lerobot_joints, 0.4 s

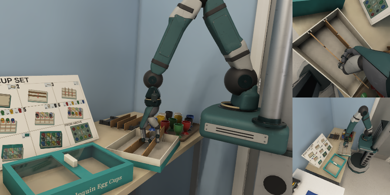R joints -27 22 137 24 13, 301 146 49, -62 -16 -76, 75 17 -64, 0, tips 19 56 117, 23 60 96, 4 68 105. Torso joints 618. Base. Camera -95 908 354, 52 -84 -16, -84 -53 6
{"j1.pos": -26.7, "j2.pos": 22.4, "j3.pos": 137.1, "j4.pos": 23.6, "j5.pos": 13.4, "grip.pos": 0, "thumb_x.pos": 18.7, "thumb_y.pos": 56.2, "thumb_z.pos": 117.3, "index_x.pos": 23.4, "index_y.pos": 60.3, "index_z.pos": 95.9, "middle_x.pos": 3.8, "middle_y.pos": 68.4, "middle_z.pos": 104.9, "t1.pos": 618.1, "forward.pos": 0.0, "left.pos": 0.0, "turn_left.pos": 0.0}

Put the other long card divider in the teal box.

{"j1.pos": -26.7, "j2.pos": 24.2, "j3.pos": 136.9, "j4.pos": 22.1, "j5.pos": 13.4, "grip.pos": 0, "thumb_x.pos": 19.1, "thumb_y.pos": 61.1, "thumb_z.pos": 114.3, "index_x.pos": 23.8, "index_y.pos": 61.1, "index_z.pos": 98.3, "middle_x.pos": 3.8, "middle_y.pos": 67.2, "middle_z.pos": 104.2, "t1.pos": 617.9, "forward.pos": 0.1, "left.pos": 0.0, "turn_left.pos": 0.0}
